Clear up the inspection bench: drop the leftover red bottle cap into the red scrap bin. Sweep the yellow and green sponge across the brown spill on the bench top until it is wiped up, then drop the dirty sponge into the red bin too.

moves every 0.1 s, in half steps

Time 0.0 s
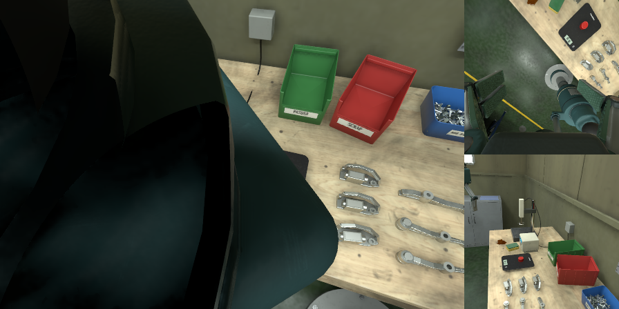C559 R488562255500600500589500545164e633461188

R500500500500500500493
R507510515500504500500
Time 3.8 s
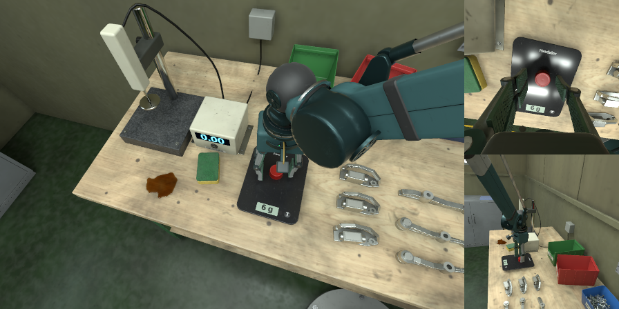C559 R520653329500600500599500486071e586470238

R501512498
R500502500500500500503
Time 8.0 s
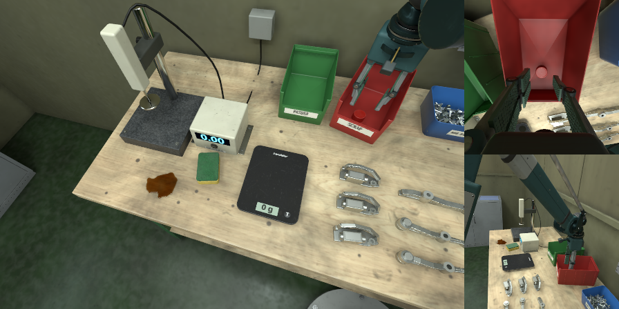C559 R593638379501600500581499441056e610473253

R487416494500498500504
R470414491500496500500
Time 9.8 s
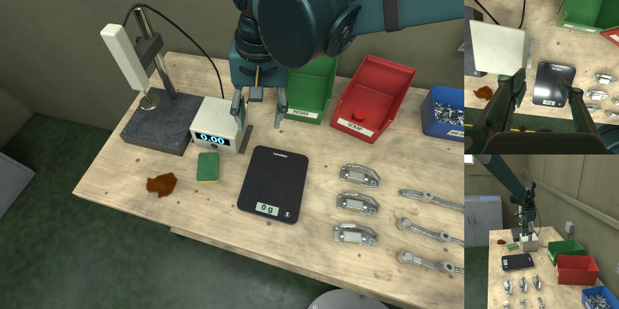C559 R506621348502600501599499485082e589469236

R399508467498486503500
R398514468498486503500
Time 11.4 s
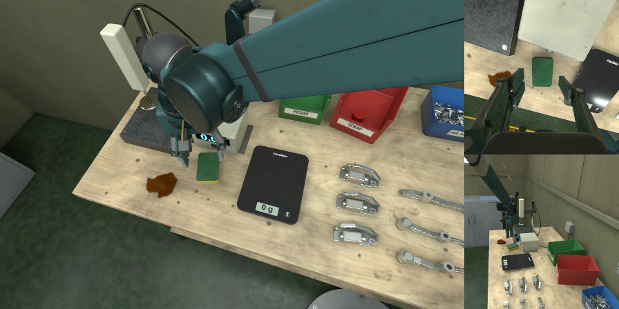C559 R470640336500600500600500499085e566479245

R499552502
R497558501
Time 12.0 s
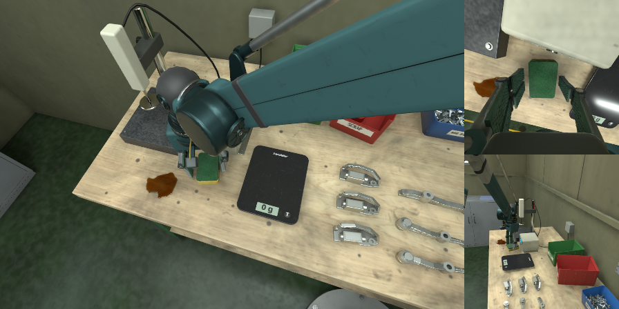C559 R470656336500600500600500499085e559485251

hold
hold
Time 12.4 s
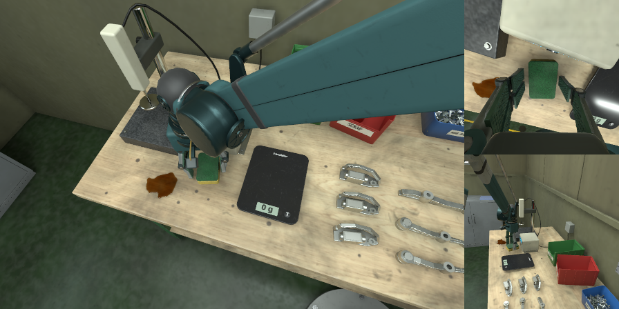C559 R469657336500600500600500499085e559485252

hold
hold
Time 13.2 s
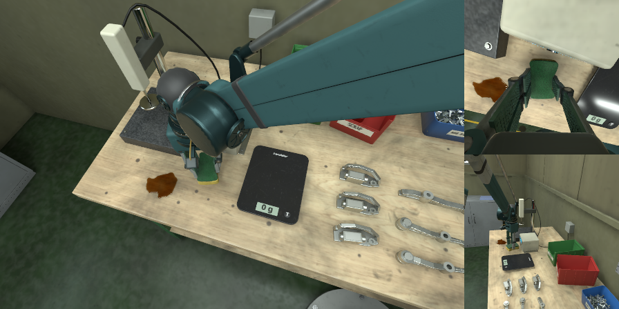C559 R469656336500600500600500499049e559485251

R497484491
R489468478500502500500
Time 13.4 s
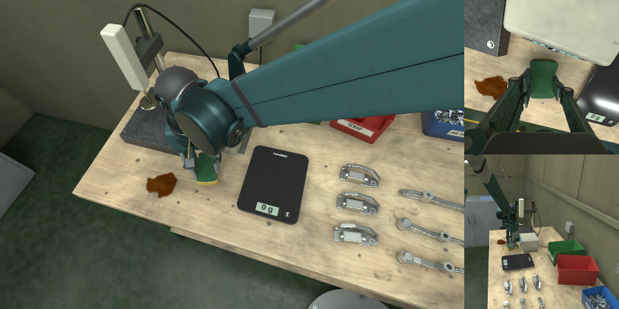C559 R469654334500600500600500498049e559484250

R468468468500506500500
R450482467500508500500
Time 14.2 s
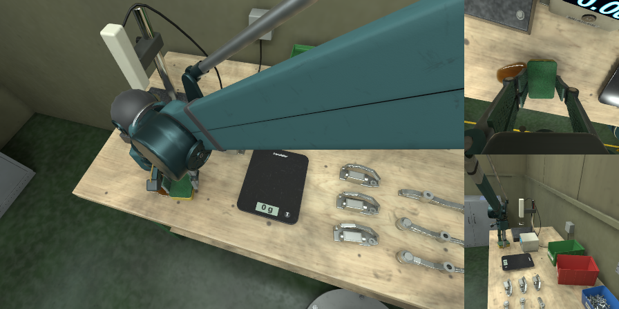C559 R452656323501600500600499491065e551487247

hold
hold
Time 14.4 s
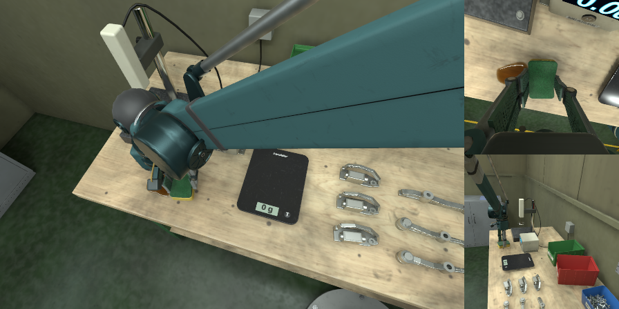C559 R452656324500600500600500491052e551487247

hold
R500500500
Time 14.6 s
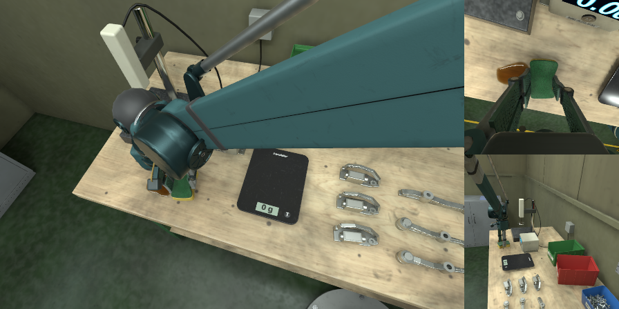C559 R452656324500600500600500491049e551487247

R497504498
R488512489
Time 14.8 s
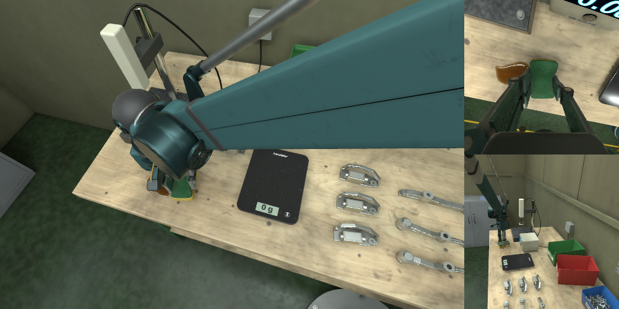C559 R452656323500600500600500491049e551487247

R475516487
R456512501
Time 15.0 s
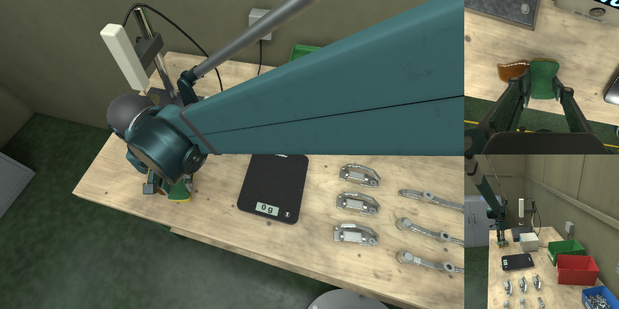C559 R448657322501600500600499491049e549488247

R438510516
R434508522
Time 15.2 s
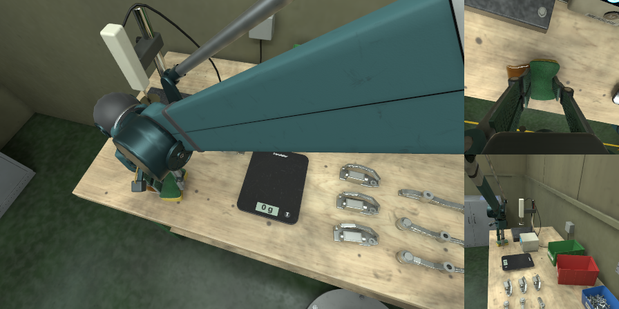C559 R441658324501600500600499491049e545491249

R434506522
R434506522
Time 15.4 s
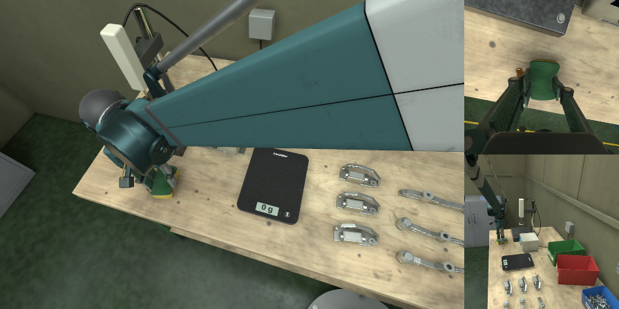C559 R434658327502600499600498491049e541495251

R435508520
R435506520
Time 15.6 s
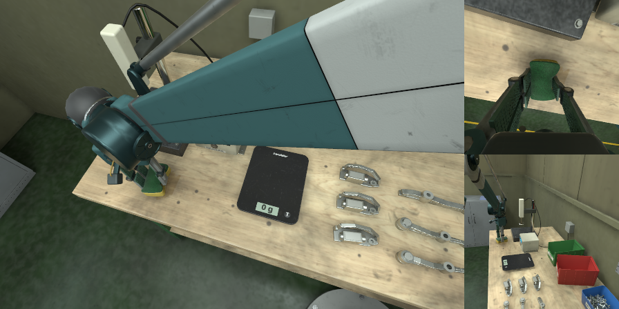C559 R428658329502600499600498491049e537498252

R433504519
R432504514
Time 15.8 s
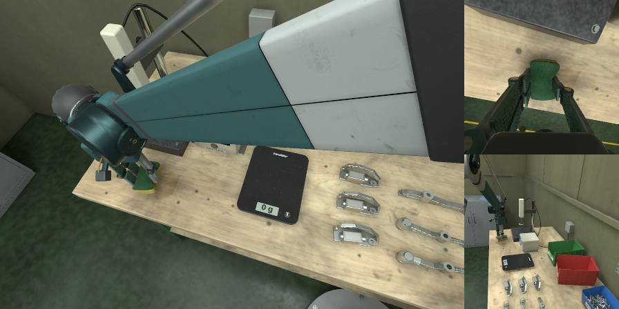C559 R420658331502600499600498491049e533502254

R441506498
R469506471
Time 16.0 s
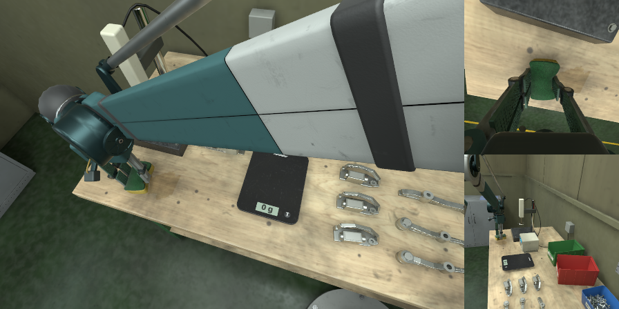C559 R415658330502600499600498491049e529506254

R503504453
R536504459
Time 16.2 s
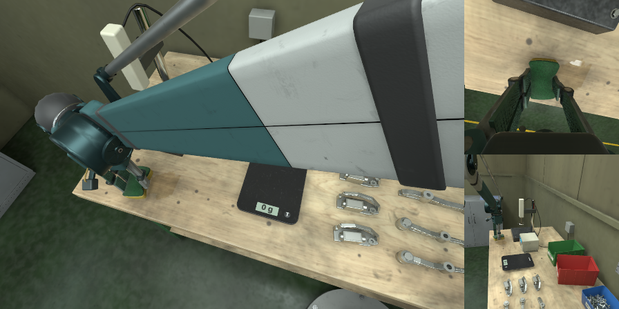C559 R417658325501600501600499491049e530504252

R555506473
R566506478
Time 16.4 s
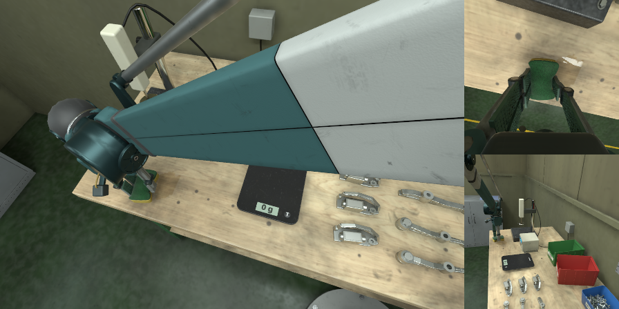C559 R423658322499600501600501491049e534499249

R568504476
R568504476
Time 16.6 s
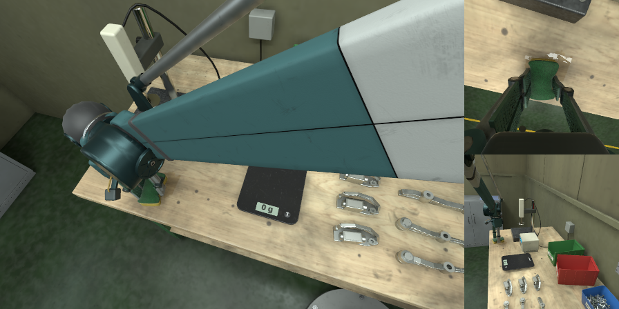C559 R430658319498600501600502491049e539495248

R564504478
R565504480
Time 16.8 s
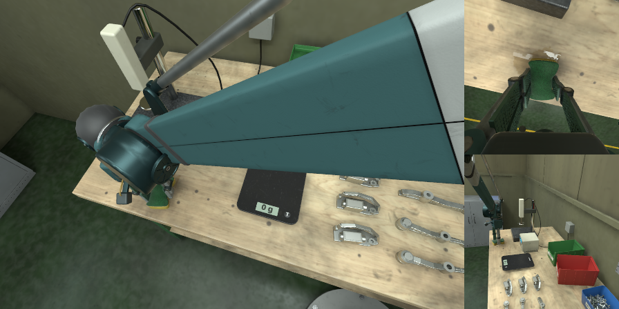C559 R437658317499600501600501491049e543492246

R569502477
R568494476
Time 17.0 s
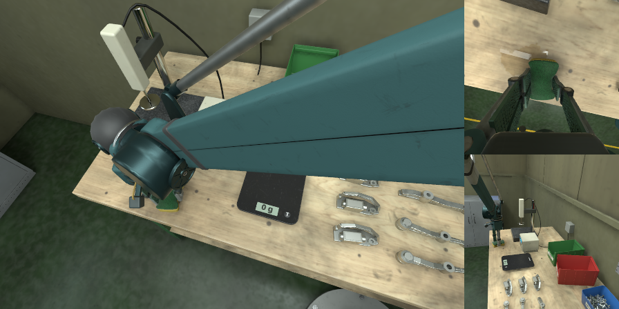C559 R445657315499600501600501491049e547488244

R568482476
R566460478
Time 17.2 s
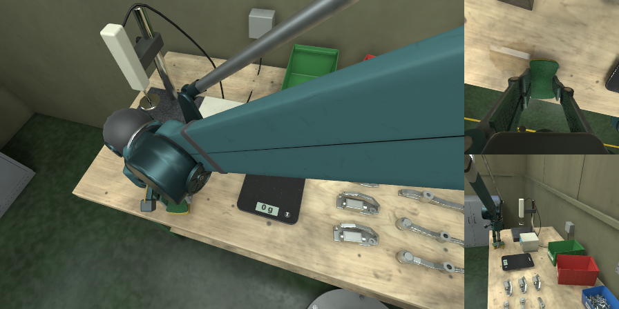C559 R452655312499600500600501491049e552485242

R561442482
R548448487
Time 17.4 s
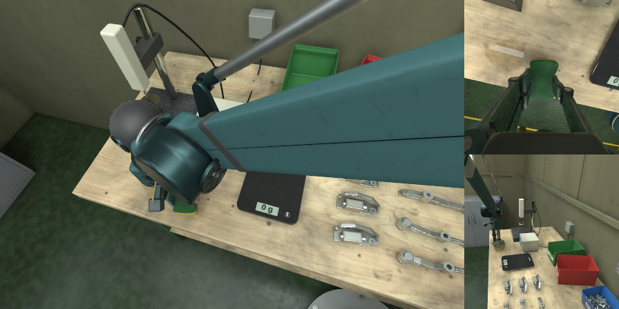C559 R458648310499600500600501492049e559480238

R533466491
R516484494
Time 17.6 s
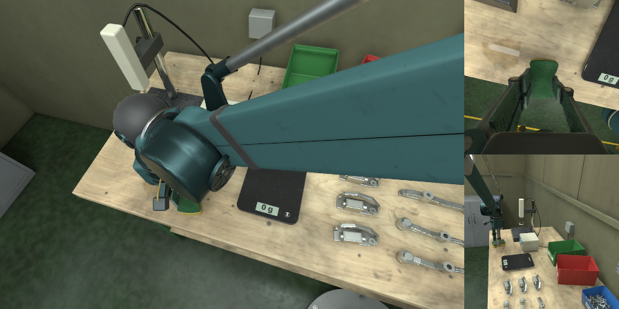C559 R461645309499600500600501491049e563477235

hold
hold
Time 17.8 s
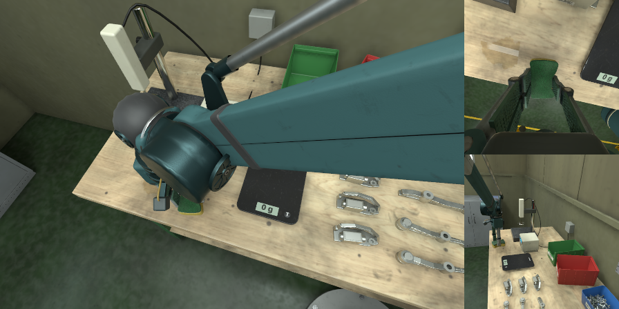C559 R461645309500600500600500491049e564477235

hold
R513468509500498500500
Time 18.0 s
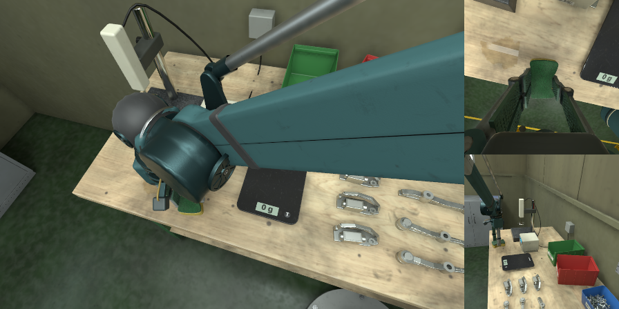C559 R462644309500600500600500492049e563477235

R529438518500496500500
R548422526500494500500
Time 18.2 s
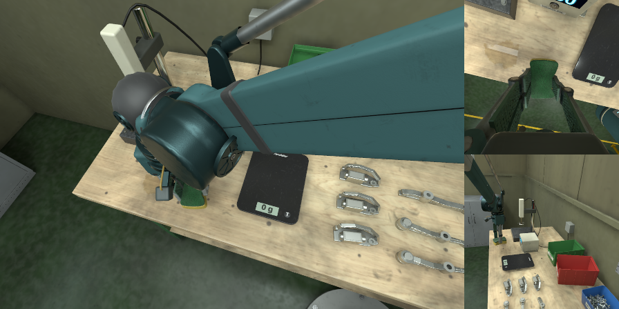C559 R466635312500600500600500494049e568474233

R555420533500492500500
R569422541500492500500
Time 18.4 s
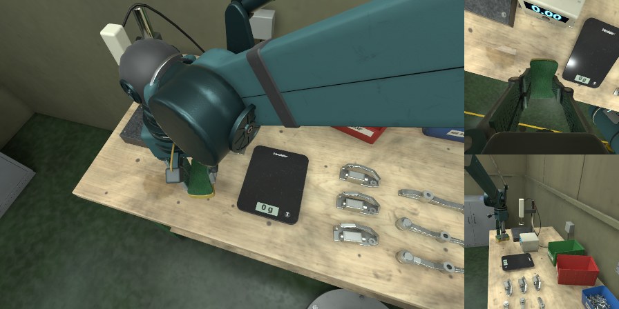C559 R473626316500600499600500497049e575471230

R576432545500492500500
R582448550501490498500
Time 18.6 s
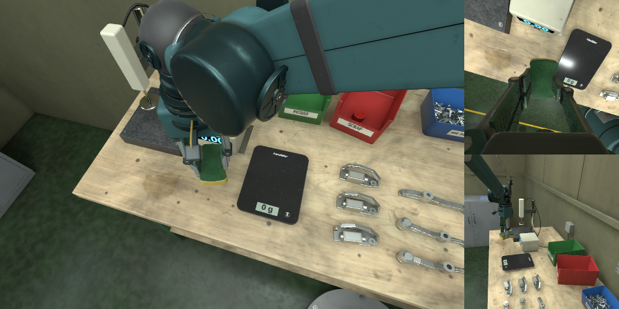C559 R481619321499600499600501500049e582468228

R586460552503490499500
R588474556503490499500
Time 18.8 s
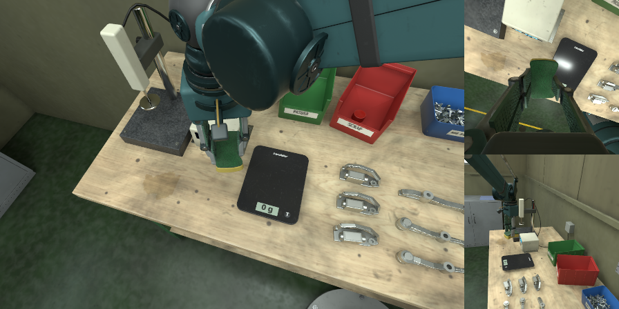C559 R491615327499600499600501504049e588467226

R595482556502490497500
R597492557502492497500
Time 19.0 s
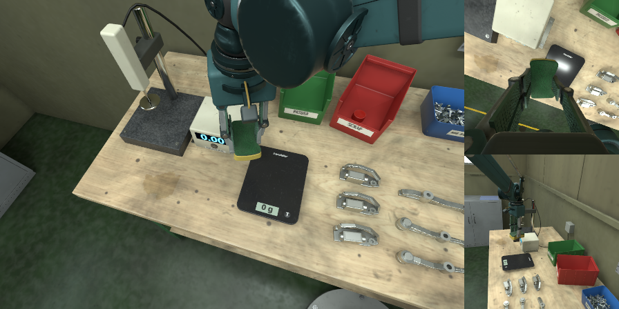C559 R501613333499600499600501508049e592466225

R599500557502492497500
R597504560502490497500
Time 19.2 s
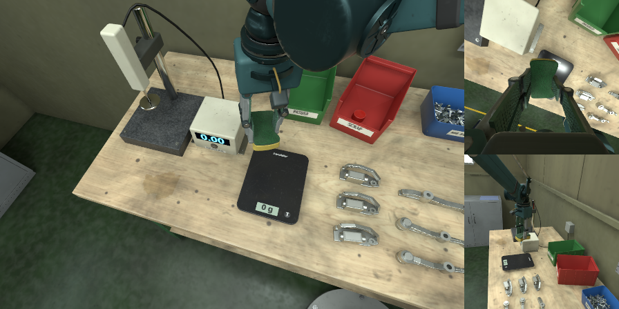C559 R512614339499600499599502512049e595465225

R596502562502490497500
R597500560502490497500
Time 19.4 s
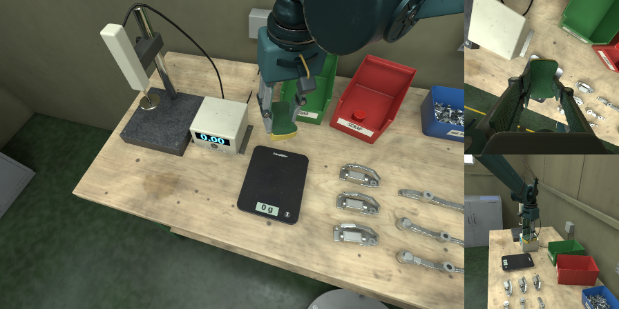C559 R523614346498600499599502516049e598465227

R596498554502490497500
R593498552503492495500
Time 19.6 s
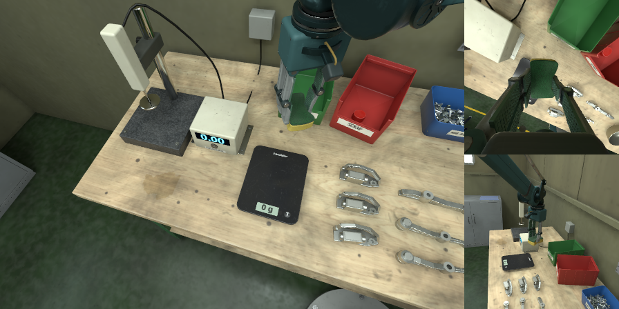C559 R534613352498600499598502519049e600465228

R592500554503492495500
R593500555501490496500
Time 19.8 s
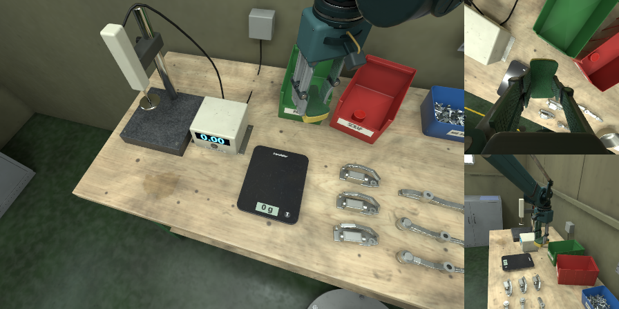C559 R544613358499600499597502523049e602465229

R598498556501490496500
R598498556502492497500
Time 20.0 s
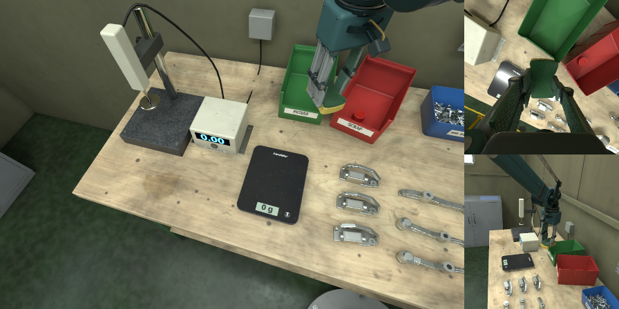C559 R554613364499600499596502526049e604466232

R598500556502492497500
R595502559503490495500
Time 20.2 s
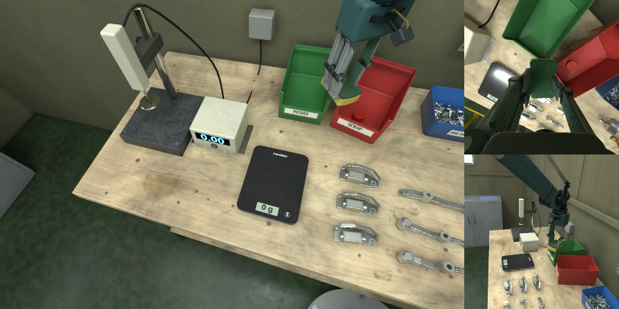C559 R565613370498600499595502530049e606466234

R597502560503490495500
R598500558502490497500
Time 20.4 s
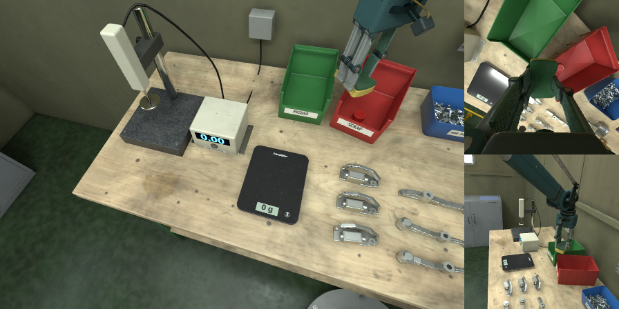C559 R576613376499600499594502534049e608467238

R598500558502490497500
R595504556502492497500
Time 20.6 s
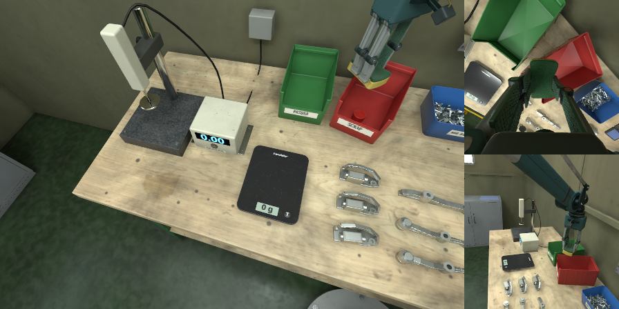C559 R587613383498600499593502537049e610468242

R593512555502492497500
R582538550503492495500
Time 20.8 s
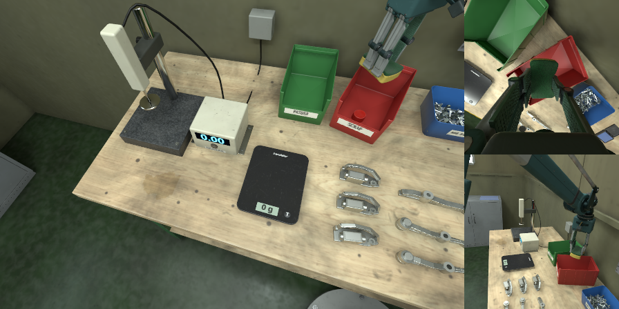C559 R597615389498600499592502540049e612470246

R565566540503494495500
R539590525502496497500
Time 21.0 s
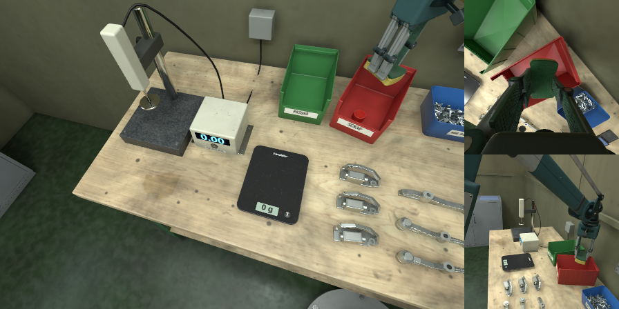C559 R603624392499600499591501542049e614472252

R518600513
R505586503
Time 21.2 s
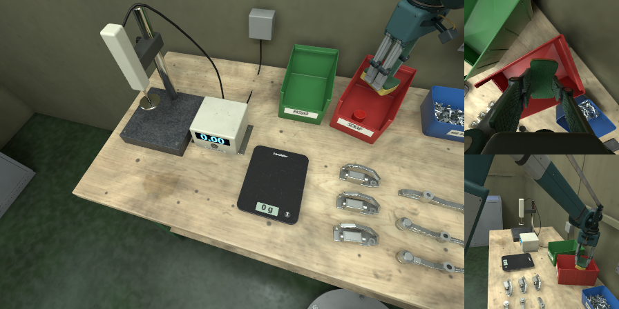C559 R604635393499600500591501542049e614475259

R503562502
R500530500
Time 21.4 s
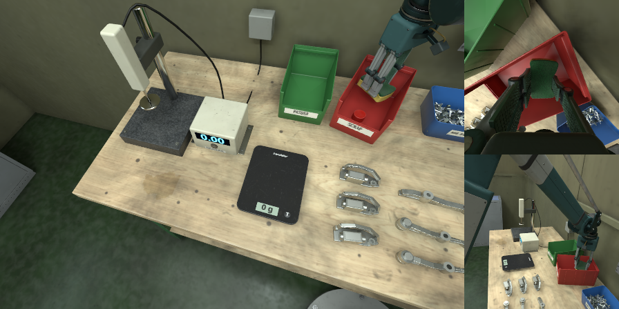C559 R604641393500600500591500542049e613477263

hold
hold
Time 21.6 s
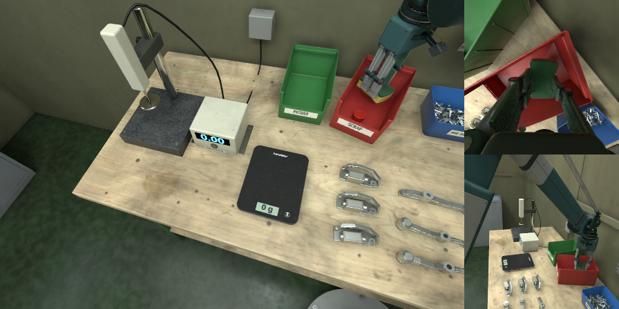C559 R604641393500600500591500542049e613477264

hold
R500500500500500500523
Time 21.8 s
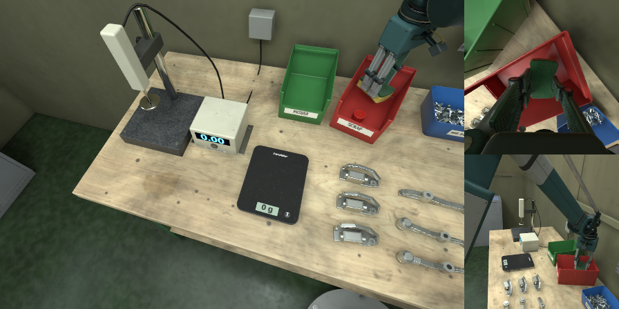C559 R604641393500600500591500542049e613477264

hold
hold
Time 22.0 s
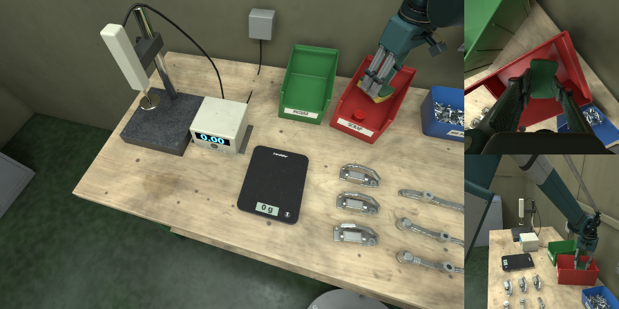C559 R604641393500600500591500542049e613477264

hold
hold
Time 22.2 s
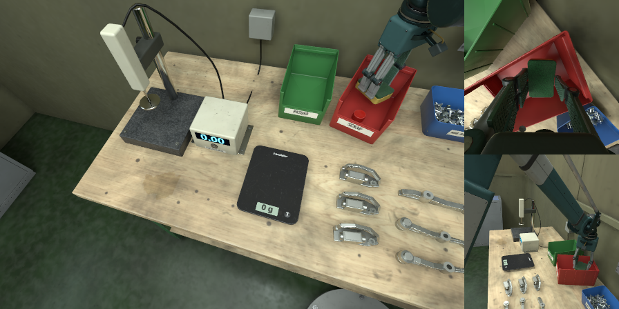C559 R604641393500600500591500542072e613477264

hold
R502496501
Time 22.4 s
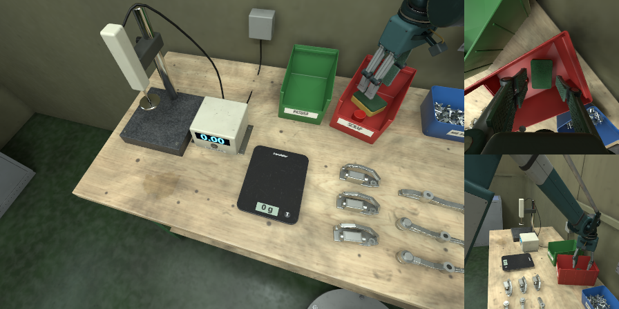C559 R604640393500600500591500542072e613477264

R502472501
R500444500
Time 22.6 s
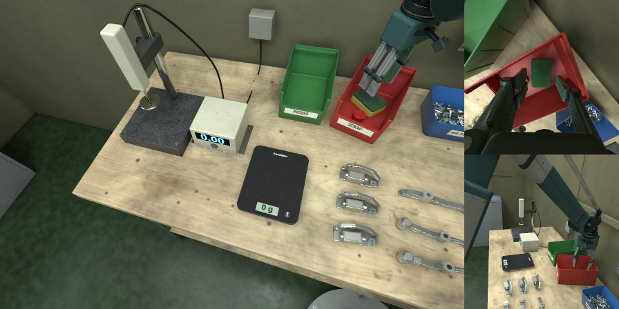C559 R604636393500600500591500542072e613477263

R499422497
R498414499500500500540
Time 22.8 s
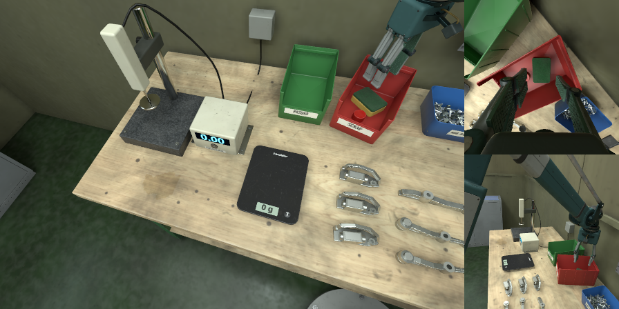C559 R604627393500600500591500542072e614474258

R498410499500500500540
R500414500502500501540
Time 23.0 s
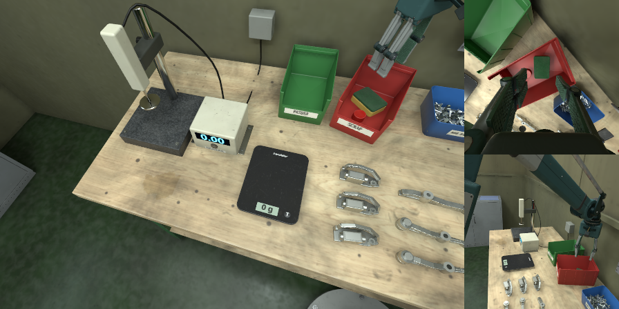C559 R604617393500600499591500542072e614472253

R501432498502500501540
R501454498500500500540
